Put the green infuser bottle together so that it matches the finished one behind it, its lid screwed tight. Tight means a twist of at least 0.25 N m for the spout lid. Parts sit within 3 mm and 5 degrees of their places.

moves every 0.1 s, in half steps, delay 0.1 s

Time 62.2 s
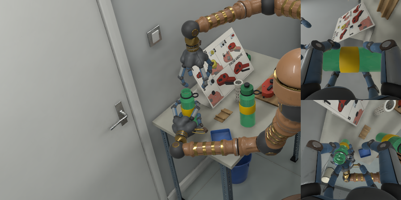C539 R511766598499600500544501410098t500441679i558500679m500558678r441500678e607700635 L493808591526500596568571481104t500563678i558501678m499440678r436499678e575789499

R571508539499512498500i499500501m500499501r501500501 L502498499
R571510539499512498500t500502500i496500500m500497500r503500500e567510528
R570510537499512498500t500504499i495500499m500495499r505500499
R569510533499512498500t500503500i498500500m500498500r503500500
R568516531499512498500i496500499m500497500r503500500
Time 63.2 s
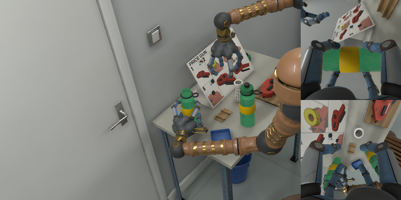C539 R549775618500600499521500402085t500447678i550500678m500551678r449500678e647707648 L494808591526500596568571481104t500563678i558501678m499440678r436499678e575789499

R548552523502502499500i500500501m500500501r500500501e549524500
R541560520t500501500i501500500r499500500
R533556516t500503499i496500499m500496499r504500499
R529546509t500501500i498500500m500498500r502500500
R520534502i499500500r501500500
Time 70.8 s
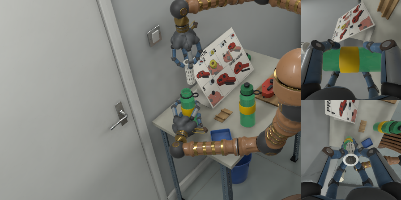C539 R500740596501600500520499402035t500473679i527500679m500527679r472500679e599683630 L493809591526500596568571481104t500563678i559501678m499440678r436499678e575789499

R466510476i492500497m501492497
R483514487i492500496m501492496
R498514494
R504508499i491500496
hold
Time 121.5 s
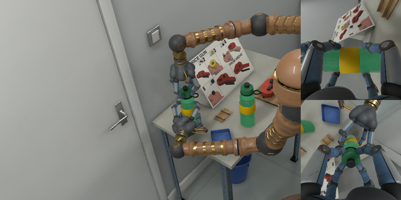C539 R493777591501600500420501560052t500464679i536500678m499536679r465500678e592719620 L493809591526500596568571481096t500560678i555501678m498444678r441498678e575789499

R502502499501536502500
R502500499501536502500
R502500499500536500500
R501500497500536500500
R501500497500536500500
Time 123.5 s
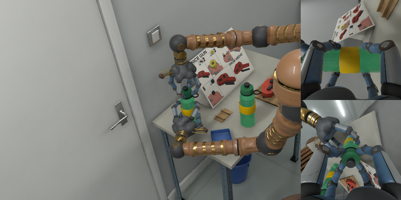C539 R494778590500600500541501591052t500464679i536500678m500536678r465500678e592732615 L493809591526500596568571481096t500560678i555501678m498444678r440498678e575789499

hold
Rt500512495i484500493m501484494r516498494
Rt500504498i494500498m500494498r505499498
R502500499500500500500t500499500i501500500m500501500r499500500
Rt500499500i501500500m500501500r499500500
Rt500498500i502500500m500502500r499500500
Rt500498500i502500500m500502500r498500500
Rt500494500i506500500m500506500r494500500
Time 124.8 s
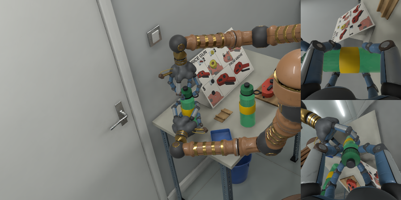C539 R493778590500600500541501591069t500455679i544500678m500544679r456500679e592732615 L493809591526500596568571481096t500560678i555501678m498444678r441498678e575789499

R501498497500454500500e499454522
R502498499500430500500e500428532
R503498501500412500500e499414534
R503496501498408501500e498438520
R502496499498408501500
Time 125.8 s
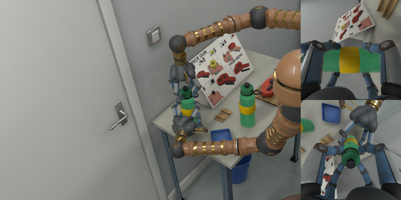C539 R493778590500600500412500548070t500455679i545500679m500545679r456500679e592710623 L493809591526500596568571481096t500560678i555501678m498444678r440498678e575790499

R502500499500408500500
R503496497500408500500e495488498
R501496497500408500500
R502498499500408500500e495490498
R504502499500408500500
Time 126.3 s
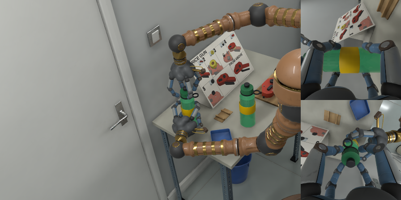C539 R493778590501600500408500462070t500455679i545500679m500545679r456500679e592707623 L493809591526500596568571481096t500560678i555501678m498444678r441498678e575789499

R502498499500408500500e496490499
R501498497500408500500 Le492496503
R502496499500408500500
R501498497500408500500
R503502497500416500500
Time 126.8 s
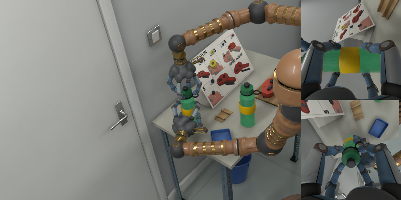C539 R493778591501600500472500404070t500455679i545500679m500545679r456500679e592703624 L493809591526500596568571481096t500560678i555501678m498444678r441498678e575789499

R502498499501428502500e497494499
R503496501501446502500
R504496499500464500500
R503498497500480500500
hold
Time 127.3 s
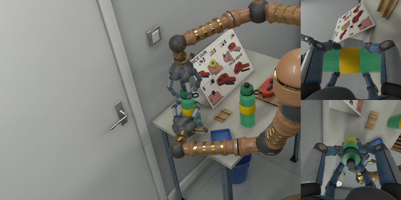C539 R493778590500600500525500403070t500455679i545500679m500545679r456500679e592703624 L493809591526500596568571481096t500560678i555501678m498444678r441498678e575789499

hold
Rt500502500i499500500m500498500r501500500
Rt500505500i496500500m500495500r505500500
hold
Rt500505500i496500500m500495500r505500500
Rt500505500i496500500m500495500r505500500
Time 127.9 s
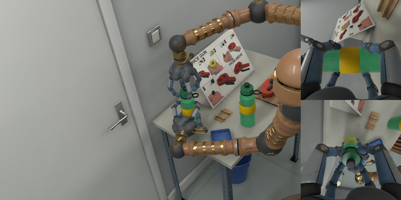C539 R493778590500600500526500403061t500460679i542500679m500540679r460500679e592703624 L493809591526500596568571481096t500560678i555501678m498444678r441498678e575789499

Rt500505500i496500500m500495500r505500500
Rt500505500i496500500m500495500r505500500
Rt500499500i496500501m500500499r500501500
Rt500503499i498500500m500496499r503500499
Rt500509496i490500496m500487495r512500495
Rt500515494i483500492m500479492r520500492
Rt500517492i479500490m500476489r524500489
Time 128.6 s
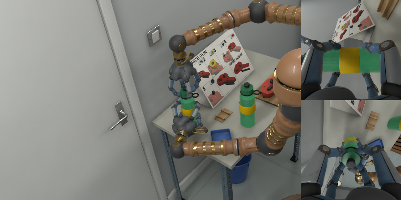C539 R493778591500600500526500403053t500464679i537500679m500537679r464500679e592703624 L493809591526500596568571481096t500560678i555501678m498444678r441498678e575789499

Rr523500490
Rt500516493r522500490
R502498499500504500500m499477490
R502500499500510500500
R504500499500518500500
R504502499500526500500
R502502499500530500500
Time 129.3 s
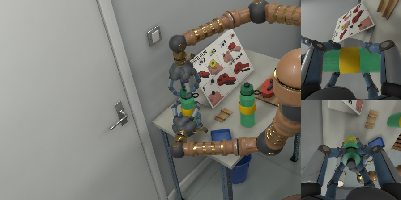C539 R493778591500600500519500402052t500465679i536500678m501536679r465500679e592703624 L493809591526500596568571481096t500560678i555501678m498444678r441498678e575789499

R501500497500532500500
R501500497502534499500
R501502497502534499500
R502500499500534500500
R502500499500534500500
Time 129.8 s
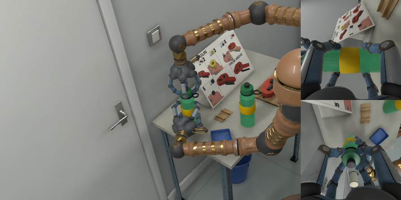C539 R493778591500600501488501401052t500465679i536500678m501536679r465500679e592705624 L493809591526500596568571481096t500560678i555501678m498444678r440498678e575789499

R502500499500534500500
R503500497500534500500
R503500497500534500500
R502500499500534500500
R502500499500534500500
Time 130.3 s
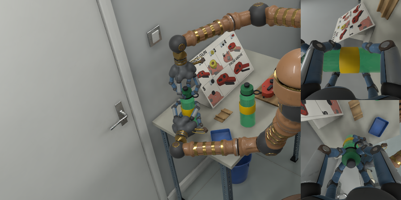C539 R493778591500600500457500410052t500465679i536500678m501536679r465500679e592707624 L493809591526500596568571481096t500560678i555501678m498444678r440498678e575789499

R502500499500534500500
R501500497500534500500m498477489
R501500497499534498500
R501500497499534498500
R501500497500534500500
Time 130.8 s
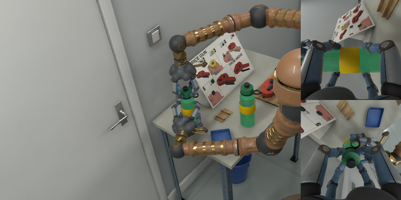C539 R493778591500600500430500429052t500465679i536500678m501536679r465500678e592709623 L493809591526500596568571481096t500560678i555501678m498444678r440498678e575789499

R504502499500534500500
R504500499500534500500
R501500497500534500500
R501500497500534500500
R501500497500534500500
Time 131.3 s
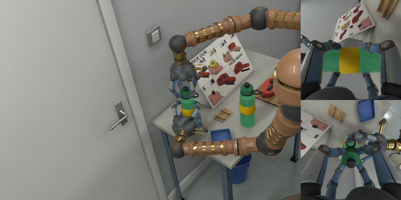C539 R493778591500600500411500455052t500465679i536500678m500536679r465500678e592711623 L493809591526500596568571481096t500560678i555501678m498444678r440498678e575789499

R502500499500532500500
R502500499500532500500
R501500497500534500500
R501500497500534500500
R501500497500534500500
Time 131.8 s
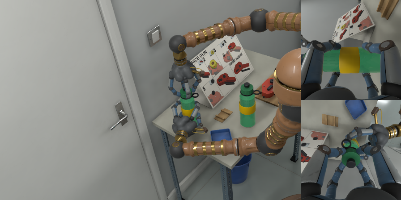C539 R493778591500600500401500486052t500465679i536500678m500536679r465500678e592714622 L493809591526500596568571481096t500560678i555501678m498444678r440498678e575789499

R502500499500534500500
R502500499498534501500
R501500497498534501500i479499490m497478490
R503500497500534500500
R501500497500534500500
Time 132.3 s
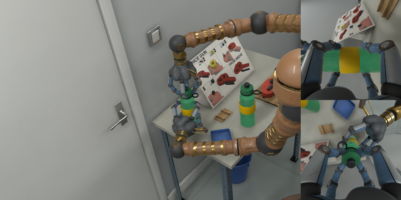C539 R493778591500600499402500519052t500465679i536500678m500536679r465500678e593717621 L493809591526500596568571481096t500560678i555501678m498444678r440498678e575789499

R501500497500534500500
R501500497500532500500
R501500497500532500500
R502500499500534500500
R502500499500534500500 Lm511514497r515512496
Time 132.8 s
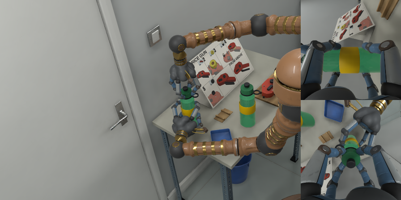C539 R493778591500600500413500549052t500465679i536500678m500536679r465499678e593719620 L493809591526500596568571481096t500560678i555501678m498444678r440498678e575789499

R501500497498534501500
R501500497498534501500
R501500497500534500500
R501500497500534500500
R501500497500534500500
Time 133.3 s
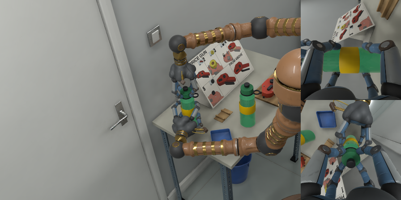C539 R493778591500600500433501575052t500465679i536500678m500536679r465499678e593722619 L493809591526500596568571481096t500560678i555501678m498444678r441498678e575789499

R502500499500534500500
R502500499500534500500
R502500499501534502500
R501500497501532502500
R504500499498532501500
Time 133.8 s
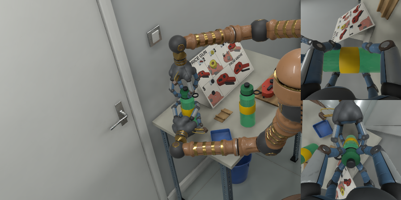C539 R493778591500600500461500592052t500465679i536500678m500536679r465499678e593725618 L493809591526500596568571481096t500560678i555501678m498444678r441498678e575789499

R502500499498534501500
R502500499500534500500
R501500497500534500500
R501500497500534500500i479498490r522502490
R501500497501534502500
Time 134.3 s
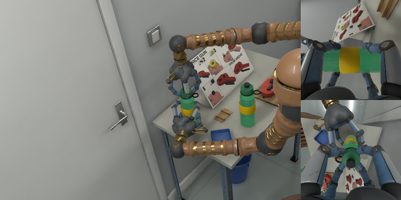C539 R494778591500600499492501600052t500465679i536500678m500536679r465499679e592728616 L493809591526500596568571481096t500560678i555501678m498444678r441498678e575789499

R501500497501534502500
R502500499500534500500
R502498499500498500500i479500490m495478490r521499490 L502498499500500500500
hold
hold
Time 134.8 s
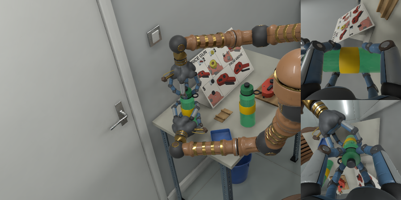C539 R494778590500600500514500599052t500465679i537499678m501536679r465500678e592731615 L493809591527500596568571480096t500559678i555501678m498444678r440498678e574789499

hold
hold
hold
R501500497500504500500
R501500497500510500500
R504500499501512502500
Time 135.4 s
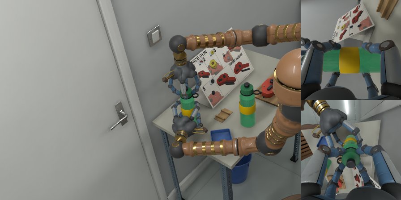C539 R493778590500600500512500599052t500465679i536500678m500536679r465500678e592730615 L493809591527500596568571481096t500559678i555501678m498444678r440498678e575789499

R502502499501512502500
R502500499500510500500
R502500499500510500500
R502500499500508500500i478501490m493478490r520498491
R502498499500496500500 L502498499500500500500
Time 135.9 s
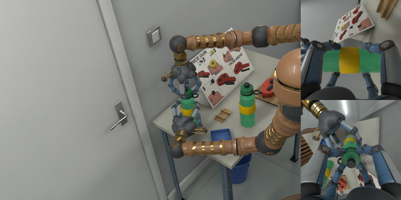C539 R494778590500600500521500598052t500465679i537498678m502536679r465501678e592731614 L493809591528500596568571480096t500559678i555501678m498444678r440498678e574789499

Lm511515495
hold
hold
hold
R501498497500506500500e496492501
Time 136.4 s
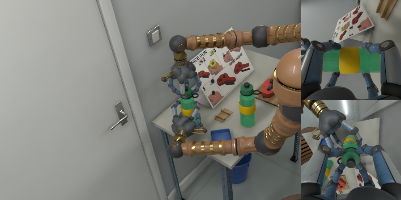C539 R494778590500600500518500598052t500465679i536499678m501536679r465500678e592731615 L493809591529500596568571479096t500559678i555501678m498444678r440498678e573789499

R501500497
R504500499500506500500e498486507
R504500499500508500500i478502490m493478490r521497491
Re499490503
hold
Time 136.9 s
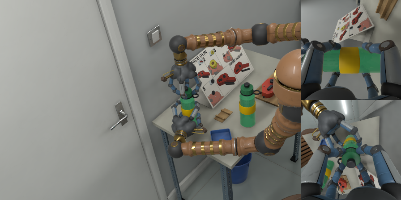C539 R494778590500600500522500598052t500465679i537499678m502536679r465501678e592729616 L494809591529501596568571479096t500559678i555501678m498444678r440498678e573789499

hold
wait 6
Ri478503490m491478490r521496491
hold
hold
hold
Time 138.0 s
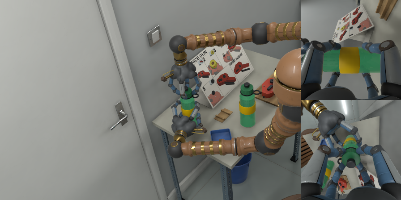C539 R494778590500600500522500598052t500465679i536500678m501536679r465500678e593728616 L494809591529501596567571479096t500559678i555501678m498444678r440498678e573789499

Rt500508497i489502496m496488496r511498496
Rt500501500i499500500m500499500r501500500
Rt500499500i501500500m500501500r499500500
Rt500498500i501500500m499501500r498500500
Rt500498499i501500499m499502499 L501498497500496500500
Rt500498500i502501500m499502500r497499500
Rt500491500i509501500m499509500r491500500
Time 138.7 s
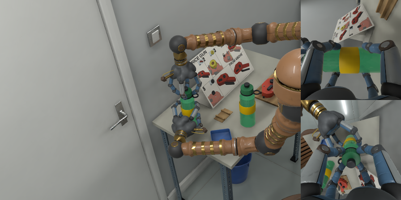C539 R494779590500600500523500597057t500462679i539499678m502538679r463500679e593728616 L493809591528501596568571480096t500559678i555501678m498444678r440498678e574789499

Rt500488500i514501500m499511500r488500500
Rt500491500i510500500m499509500
Ri504500500
hold
hold
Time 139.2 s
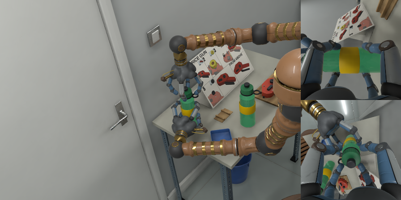C539 R494779590500600500523500597079t500450679i550500678m500549679r451500679e593728616 L493809591527501596568571480096t500559678i555501678m498444678r440498678e574789499

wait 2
R501490497t500499500i501500501m500501500r499500500e496488501
R501482497t500497500i502500501m500503500r497500500
R502470499t500497500i503500500e494474506
R503462497i502500500e494458513
R502450499t500495500i505500500m500505500r495500500e494438519
